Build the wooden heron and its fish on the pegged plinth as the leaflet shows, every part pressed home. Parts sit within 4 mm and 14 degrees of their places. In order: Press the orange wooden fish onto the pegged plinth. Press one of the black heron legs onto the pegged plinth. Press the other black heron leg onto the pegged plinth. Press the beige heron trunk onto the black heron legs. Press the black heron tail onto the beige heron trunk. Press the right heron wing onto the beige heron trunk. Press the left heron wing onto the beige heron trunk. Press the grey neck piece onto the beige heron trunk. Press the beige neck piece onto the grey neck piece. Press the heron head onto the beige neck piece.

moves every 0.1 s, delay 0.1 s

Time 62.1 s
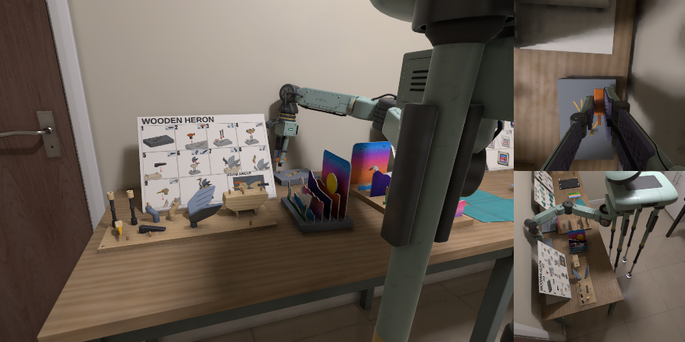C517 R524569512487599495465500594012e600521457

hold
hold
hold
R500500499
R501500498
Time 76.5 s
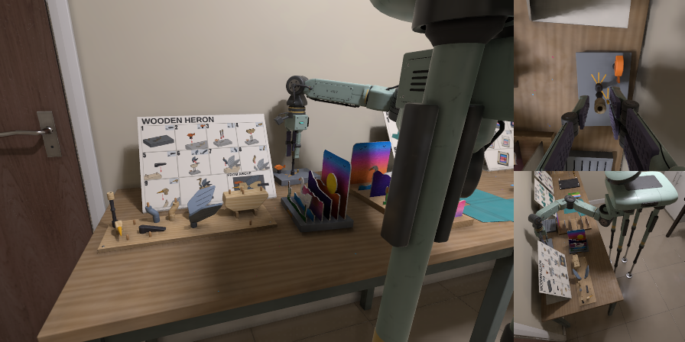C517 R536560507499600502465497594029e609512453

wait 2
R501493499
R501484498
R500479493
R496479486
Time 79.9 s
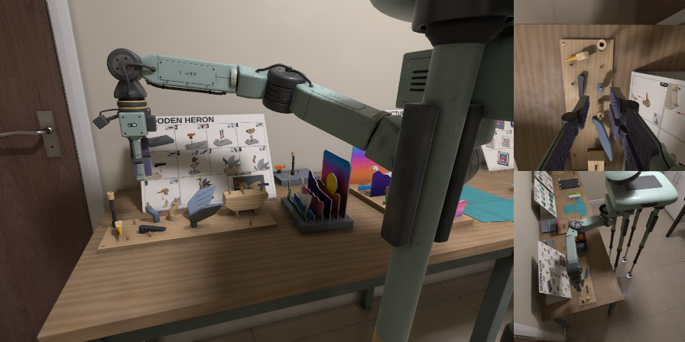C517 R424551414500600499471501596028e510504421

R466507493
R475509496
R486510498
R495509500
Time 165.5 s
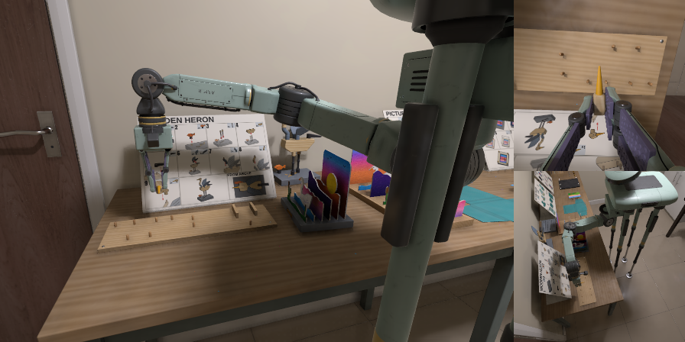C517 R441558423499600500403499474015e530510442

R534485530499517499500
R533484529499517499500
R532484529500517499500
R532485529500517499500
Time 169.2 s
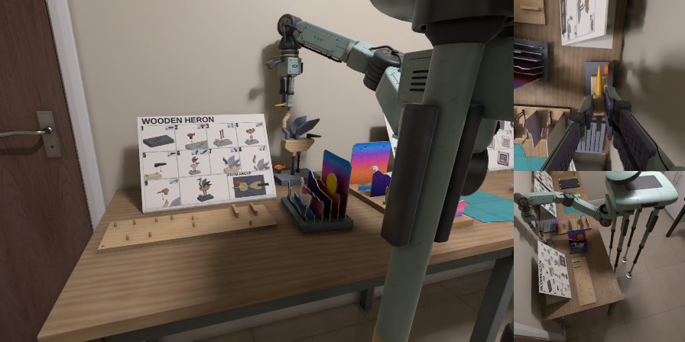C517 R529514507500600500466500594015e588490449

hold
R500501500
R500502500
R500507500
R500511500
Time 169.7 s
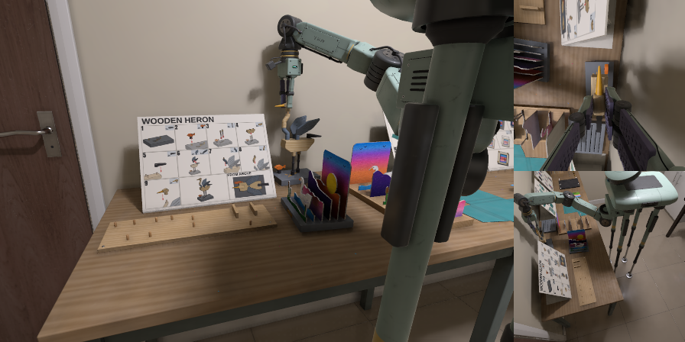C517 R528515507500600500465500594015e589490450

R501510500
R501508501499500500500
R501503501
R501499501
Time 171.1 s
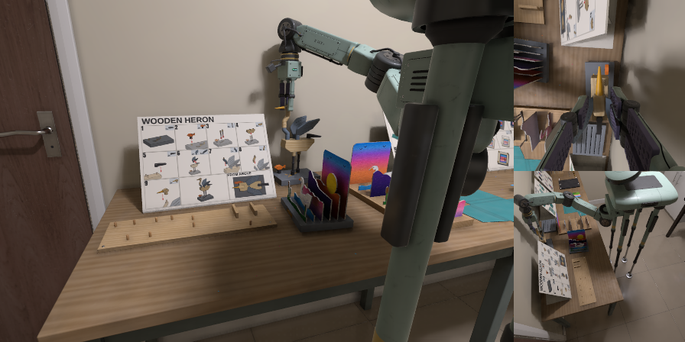C517 R529517507500600500466500594031e590491450

hold
hold
R500492500
R501484499
R503481494
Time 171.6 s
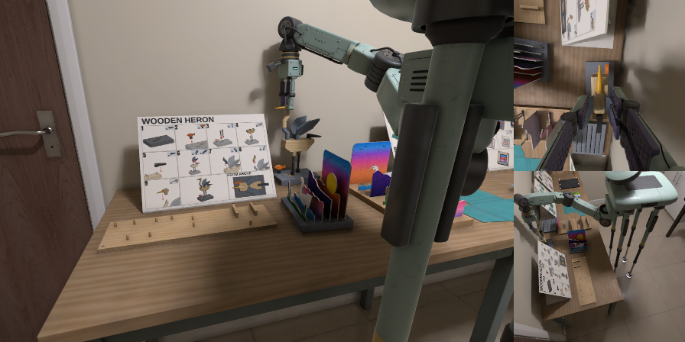C517 R529513507500600500466500594030e588489449

R507482488
R515487477
R522493469
R529501466
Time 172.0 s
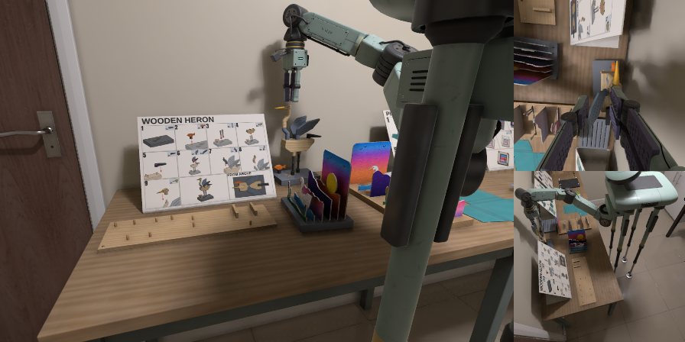C517 R535508497500600500466500594031e598486446

R532509467
R532513474
R529513481
R521510487
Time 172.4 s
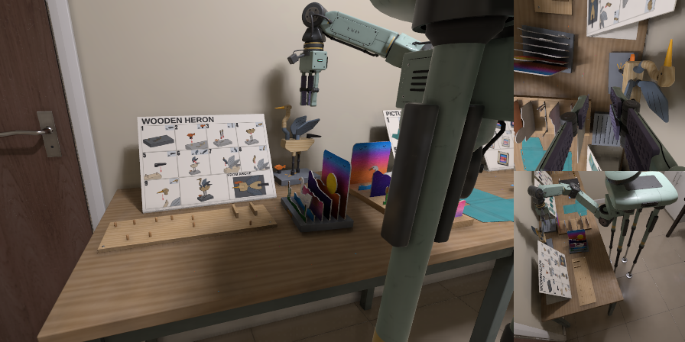C517 R548512485500600501466499594031e617488440

R514506492
R508503496
hold
R500500500
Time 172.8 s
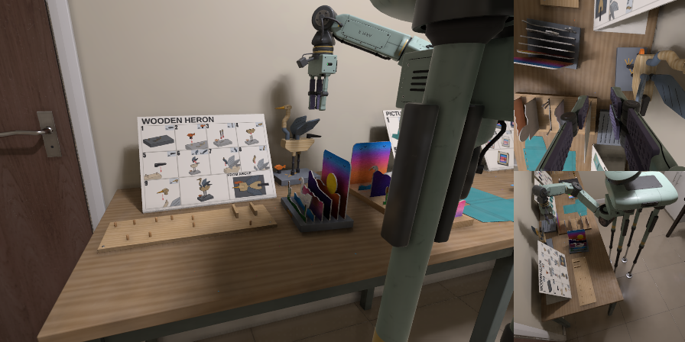C517 R552514483500600500466500594031e621489438

hold
hold
hold
hold
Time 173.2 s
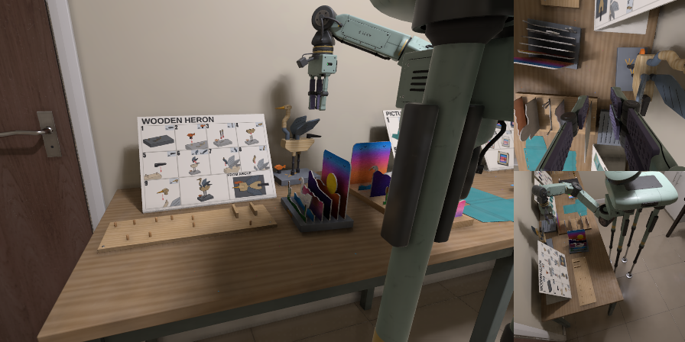C517 R552514483500600500466500594031e621489438

hold
hold
hold
hold
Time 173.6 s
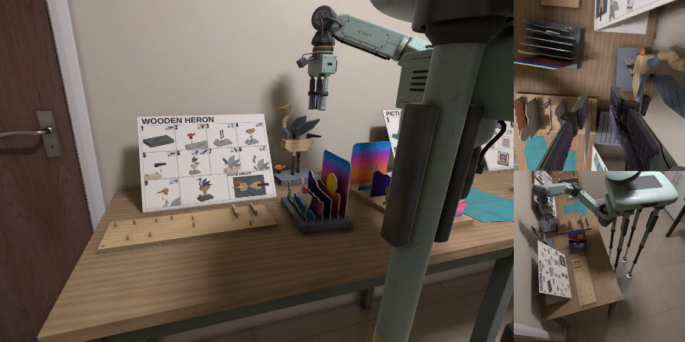C517 R552514483500600500466500594031e621489438

done
